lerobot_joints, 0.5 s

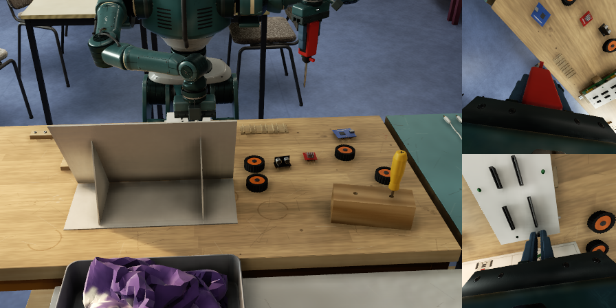R joints 81 1 -81 63 -102 93 59, 521 38 85, 0 0 -100, -2 100 0, 8. L joints 42 95 -13 128 -67 110 75, 275 376 264, 0 0 -100, 58 -81 0, 42. Torso joints 403. Base. Camera 1806 93 844, -84 3 -54, 3 100 0
{"right_j1.pos": 80.7, "right_j2.pos": 1.0, "right_j3.pos": -81.3, "right_j4.pos": 62.8, "right_j5.pos": -102.4, "right_j6.pos": 93.1, "right_j7.pos": 59.4, "right_grip.pos": 7, "left_j1.pos": 42.1, "left_j2.pos": 95.4, "left_j3.pos": -12.6, "left_j4.pos": 127.6, "left_j5.pos": -67.4, "left_j6.pos": 110.5, "left_j7.pos": 74.9, "left_grip.pos": 38, "t1.pos": 403.4, "forward.pos": 0.0, "left.pos": 0.0, "turn_left.pos": 0.0}

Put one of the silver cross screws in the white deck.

{"right_j1.pos": 80.1, "right_j2.pos": 0.9, "right_j3.pos": -81.6, "right_j4.pos": 62.8, "right_j5.pos": -102.8, "right_j6.pos": 92.6, "right_j7.pos": 59.5, "right_grip.pos": 5, "left_j1.pos": 42.1, "left_j2.pos": 95.3, "left_j3.pos": -12.3, "left_j4.pos": 127.6, "left_j5.pos": -67.3, "left_j6.pos": 110.7, "left_j7.pos": 75.0, "left_grip.pos": 29, "t1.pos": 403.5, "forward.pos": -0.1, "left.pos": 0.2, "turn_left.pos": 0.0}
